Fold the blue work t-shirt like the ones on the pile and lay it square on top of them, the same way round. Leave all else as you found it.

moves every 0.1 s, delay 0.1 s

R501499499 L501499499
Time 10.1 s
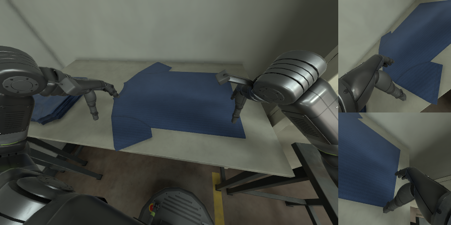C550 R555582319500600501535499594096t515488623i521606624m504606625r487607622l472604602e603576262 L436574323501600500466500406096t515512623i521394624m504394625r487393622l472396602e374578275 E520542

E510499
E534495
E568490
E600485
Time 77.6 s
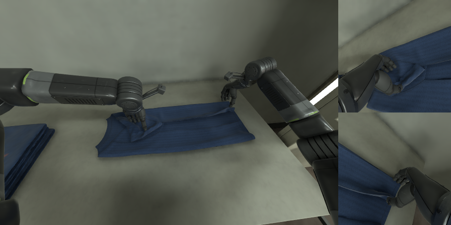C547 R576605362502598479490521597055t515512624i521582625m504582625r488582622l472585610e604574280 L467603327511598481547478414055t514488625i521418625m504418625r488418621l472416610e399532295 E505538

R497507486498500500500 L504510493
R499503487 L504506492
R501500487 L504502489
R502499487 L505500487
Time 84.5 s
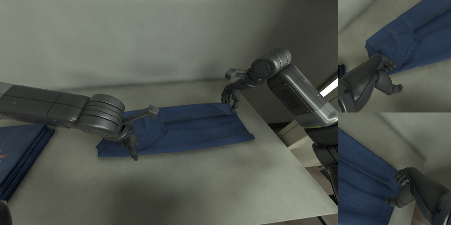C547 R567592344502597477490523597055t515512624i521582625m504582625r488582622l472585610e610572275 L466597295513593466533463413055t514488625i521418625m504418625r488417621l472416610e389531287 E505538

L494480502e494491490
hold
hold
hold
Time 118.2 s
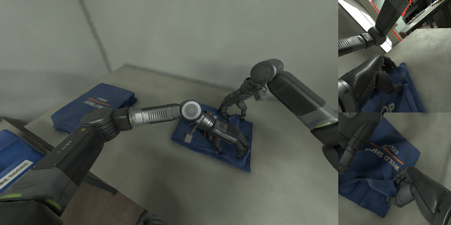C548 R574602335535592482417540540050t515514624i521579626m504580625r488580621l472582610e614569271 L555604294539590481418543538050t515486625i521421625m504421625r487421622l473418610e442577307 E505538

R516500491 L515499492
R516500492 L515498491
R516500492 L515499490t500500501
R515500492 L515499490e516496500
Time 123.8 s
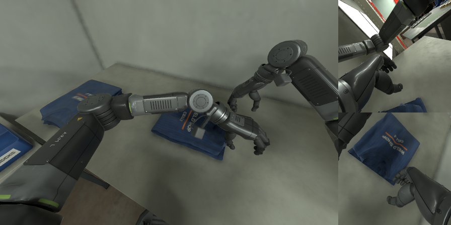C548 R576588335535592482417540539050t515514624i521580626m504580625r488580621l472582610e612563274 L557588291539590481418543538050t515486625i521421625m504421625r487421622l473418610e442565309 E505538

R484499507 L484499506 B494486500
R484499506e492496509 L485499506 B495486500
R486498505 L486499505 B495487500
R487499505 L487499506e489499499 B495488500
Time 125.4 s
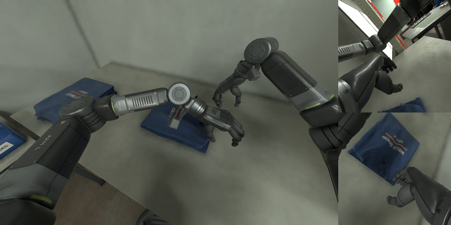C547 R564588342535592482417540539050t515514624i521580626m504580625r488580621l472582610e604561282 L544588297539590481418543538050t515486625i521421625m504421625r487421622l473418610e431567309 E505538

L499499499
hold
hold
L499499499500499500500m500499500r500499500
L497499500501492501500
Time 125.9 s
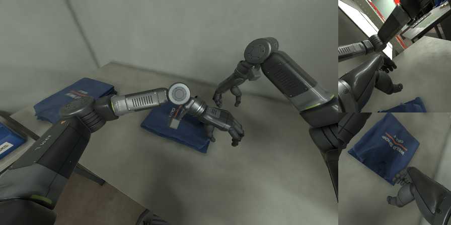C547 R564589342535592482417540539050t515514624i521580626m504580625r488580621l472582610e604562282 L544588297539590481418543538050t515486625i521421625m504421625r487421622l473418610e431567308 E505538

L495498501501485502500t500501500i500499500m500499500r500498500l500499500
R498499499500500501500 L494497500501482502500
R498499500 L495497500500482502500i500498500m500499500l500499500
R498500500500499501500 L495497500500482502500t500501500i500499500e488464499
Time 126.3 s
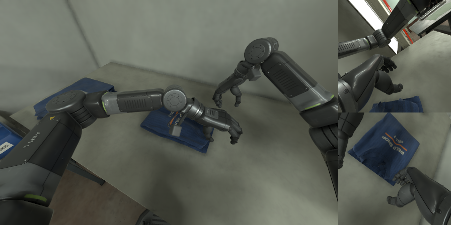C547 R563589342535592482417539539050t515514624i521580626m504580625r488580621l472582610e604562282 L543588298539591489411541523052t515487625i521420625m504420625r487419622l473417610e426561309 E505538

R498500501501499502500 L495497501501481502500t500502500i500499500m500498500r500499500l500499500
R497500500 L494497501501482502500m500499500
R497500500501500502500 L495497500500482502500i500499500m500499500r500498500l500499500
R497500501500499503500 L495497501499482502500m500499500
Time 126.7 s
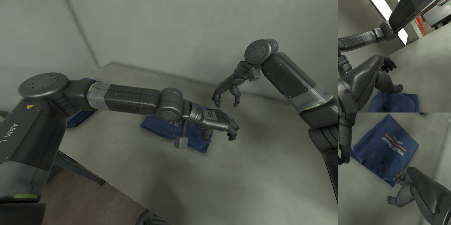C547 R563589343533593483416537539050t515514624i521580626m504580625r488580621l472582610e604562282 L541588300538593499407538501055t515488625i521419625m504418625r487418622l472416609e423547308 E505538

R497500502500499504500t500499500m500501500r500501500 L495497502499481501500t500501500i500498500l500499500
R496501502500499504500 L495498502500481501500m500499500
R495501501501499503500i500501500l500501500 L496498502500481502500t500502500m500499500r500499500l500499500
R495501501501499503500 L496498501500482502500m500499500l500499500e511504502
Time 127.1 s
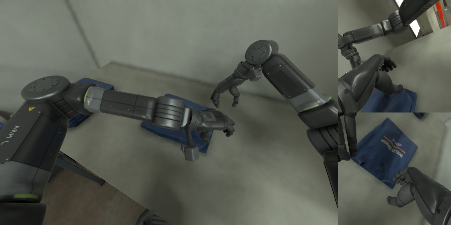C547 R561590344528595484413532538051t515514624i521580626m504580625r488581621l472582610e604564282 L539587301534593509410535474057t515489625i521417625m504417625r487417622l472415609e423550308 E505538

R496500501501499504500t500499500 L496498501499482502500i500499500m500498500r500498500l500499500e510501503
R496500502501499504500 L495498500499482502500m500499500l500499500e512500503
R496501503501499504500r500501500 L495498501499481502500e515500503
R496501503500499504500 L495498502500481502500e517498503
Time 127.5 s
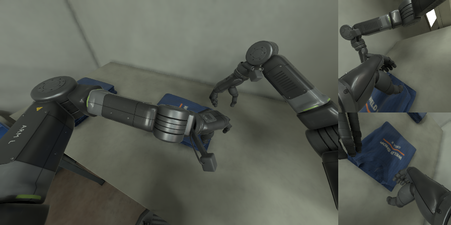C548 R560590344524596485411528537052t515513624i521580626m504580625r488581621l472583610e604564282 L537587302530594515417533455059t515490625i521416625m504416625r487415622l472413609e426550309 E505538

R496501502500498505500t500499500i500501500m500501500l501501500 L496499502499482502500e519497502
R496501502501498505500 L496499501499482502500
R496501503501499505500 L496499501499482502500
R495502503501499505500 L495500501499482502500
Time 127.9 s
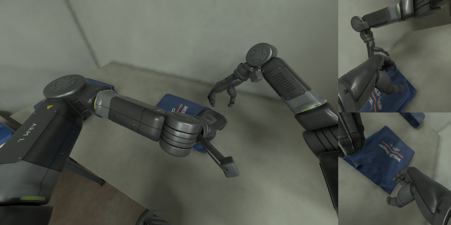C547 R558592346518597486409522535054t515512624i521581626m504581625r488582621l473584610e603566282 L535587303523595520430530435059t515490625i521416625m504416625r487415622l472413609e433549310 E505538

R495502503501499505500t500499500i500501500m500501500r500501500 L495500502499482501500
R495502502501498505500 L495501502499482501500
R495502502501498505500l500501500 L495501502498481501500e522496500
R494501503501499505500 L495501501498481502500
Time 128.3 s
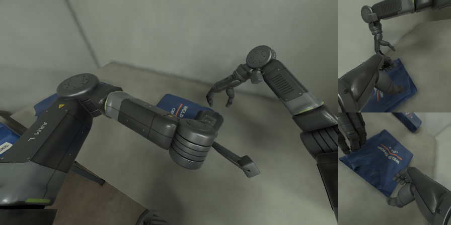C547 R556593347511599487407515534055t515512624i521582626m504582625r487582621l473584610e603568282 L534587305516596523448528419059t515490625i521416625m504416625r487415622l472413609e441549310 E505538

R495501503501499505500r500501500 L496500502498482502500
R495501503501499505500 L496501501498482501500e521492498
R494502502500498505500t500499500i500501500m500501500 L496501502498482501500e519484497
R494502502500498504500 L495502502498482501500e518481496
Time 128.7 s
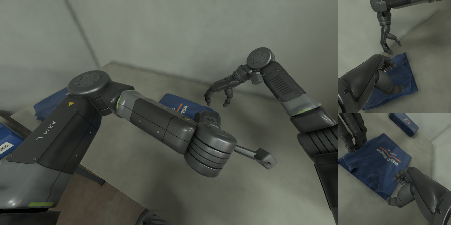C548 R554594349504599488406507532056t515511624i521582626m504582625r487583621l473585610e602570282 L532588305508597523473524407059t515490625i521416625m504416625r487415622l472413609e451545310 E505538

R494501502501499504500l500501500 L495502502498482501500e518482495
R495501502501499504500 L496502501498482500500e519490495
R496501502501499505500t500499500m500501500r500501500 L497501501498482500500e518490495
R496501502501499504500 L497502502498482500500e518489494
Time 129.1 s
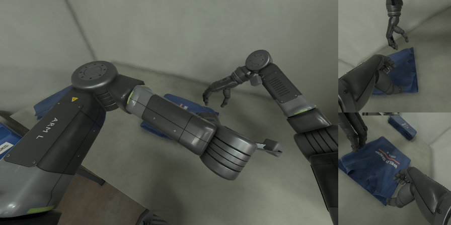C547 R552595350499599489405502530057t515511624i521583625m504583625r487583621l473586610e601571283 L530589306503598521493522403059t515490625i521416625m504416625r487415622l472413609e457540308 E505538

R496502502501499504500 L496503502498481501500e517487494
R495501501501499504500 L496503502498482500500e515494495
R496501501500499504500i500501500 L496504501498482500500e515501496
R496499501500499503500 L496504501498482500500e514501496
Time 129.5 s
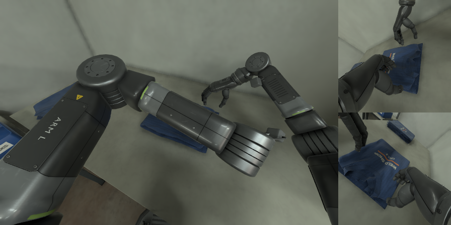C547 R551596351492599490404496529058t515510624i521583626m504584625r487584621l473586610e600573283 L528591307497598518521518404059t515490625i521416625m504416625r487415622l472413609e464537306 E505538

R496500502500499503500 L497504501498482499500e513500496
R496500501501499503500 L497503501498482499500e513497495
R497501501501499503500t500499500r500501500l500501500 L497504500498482499500e512496495
R498500501 L497504500498482499500e512493494
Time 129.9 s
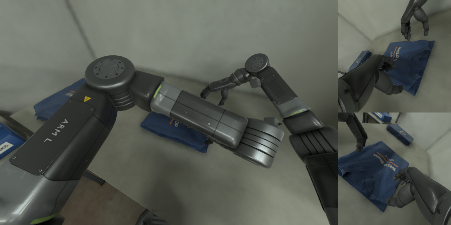C548 R549596352489599490404492528058t515510624i521584625m504584625r487584621l473586610e599573283 L528593308494599515541516410059t515490625i521416625m504416625r487415622l472413609e468536305 E505538

R498500501500500502500 L498504500498482499500e512494494
L498504501499482499500e510496495
R498500500500499501500 L497505500499481499500e511498495
L497504500498481498500e509499496
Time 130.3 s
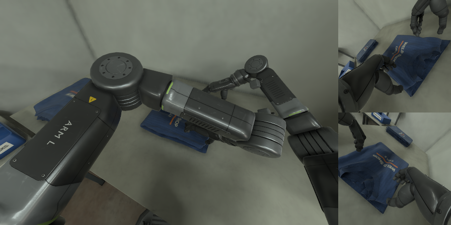C547 R549597353487599490404490527059t515509624i521584625m504584625r487585621l472587610e599574283 L527595308492599511562513423059t515490625i521416625m504416625r487415622l472413609e472534303 E505538

R498499500 L497503500498483498500e509498496
L498502500499489499500
hold
hold
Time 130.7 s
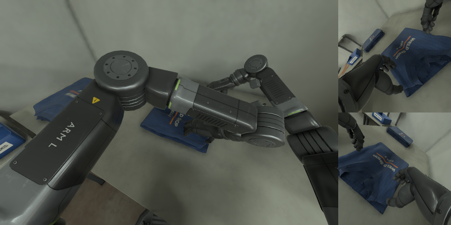C548 R549597353486599490404489526059t515509624i521584625m504584625r487585621l472587610e598574283 L526596308492599507576511436059t515490625i521416625m504416625r487415622l472413609e475533301 E505538

R500504498500501501500 L500505500
R501510497 L500512500
R502514496 L501516500e503516502
R502514496501500500500 L501516500e504518502
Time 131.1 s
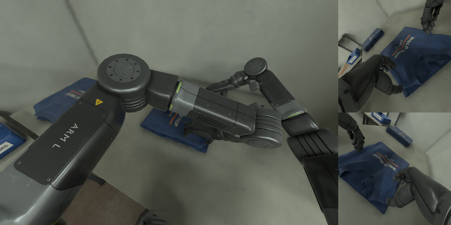C548 R549600352485598490405489527059t515509624i521584625m504584625r487585621l472587610e599576283 L526600308492599508576511436059t515490625i521416625m504416625r487415622l472413609e476535301 E505538

R502514495 L501515500e503517502
R502514496 L501515499e504516501
R501508497 L500509499e502512501
hold
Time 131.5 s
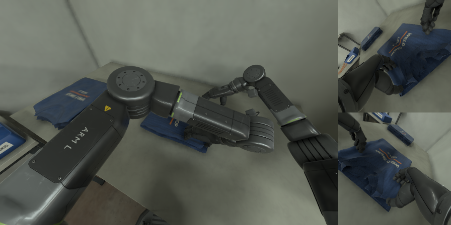C547 R550606351485599491405488527059t515509624i521584625m504584625r487585621l472587610e600579280 L527606308492599507576511436059t515490625i521416625m504416625r487415622l472413609e477542302 E505538

hold
L499499499
hold
R499500499 L499500500
R499501499 L499501500
R499503499 L499502500
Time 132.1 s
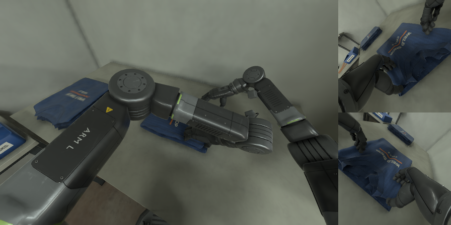C547 R550606351485599491405488527059t515509624i521584625m504584625r487585621l472587610e600579280 L527607309492599508576511436059t515490625i521416625m504416625r487415622l472413609e477543302 E505538

R498503499 L499503499
R498503499 L499503499
R498503498 L498503499
R499503498 L498502499
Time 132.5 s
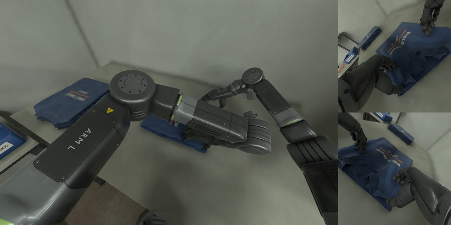C547 R550608351485599491404488527059t515509624i521584625m504584625r487585621l472587610e600580280 L527608309492599508576511436059t515490625i521416625m504416625r487415622l472413609e477543302 E505538

R499503499 L498502500
R499502499 L499502500
R498503499 L499503500
R498503499 L499503499
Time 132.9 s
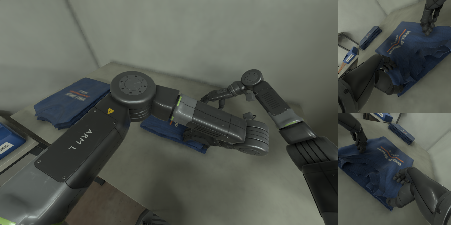C547 R550610351485599491405488527059t515509624i521584625m504584625r487585621l472587610e600581279 L527609309492599507576511436059t515490625i521416625m504416625r487415622l472413609e477545302 E505538

R498503499 L499503499
R498503498m500501500 L499503499
R499503498 Lt500500499
R499503499
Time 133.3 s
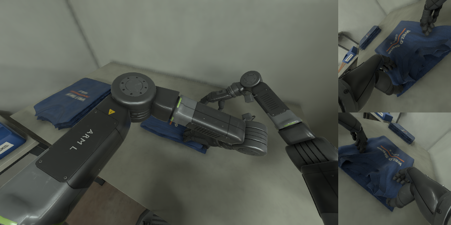C547 R550611351485599491405488527060t515509624i521584625m504584625r487585621l472587610e600582279 L527610309492599508576511436059t515490625i521416625m504416625r487415622l472413609e477545303 E505538

Ri500501500 Lt500501500r501501500
R499503499t501500500 Lt500501500
hold
Rt501501500r500500501
hold
Lt500501501
Ri499501500 Lm501499500
Rm500501501 L498502500
hold
